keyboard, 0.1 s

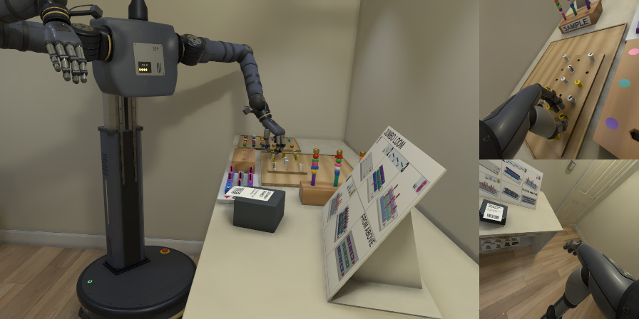R -395 59 881, 0 100 0, 59 0 -81, 96, tips 15 -30 113, 21 123 113, 4 124 114, -13 124 110, -29 118 91. L 158 362 1510, 0 100 0, -79 0 61, 20, tips 15 -30 124, 24 -65 125, 6 -65 125, -10 -40 65, -21 -39 59. Base. Camera 410, 1 26 97, 100 -4 0

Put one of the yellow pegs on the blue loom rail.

L> z3
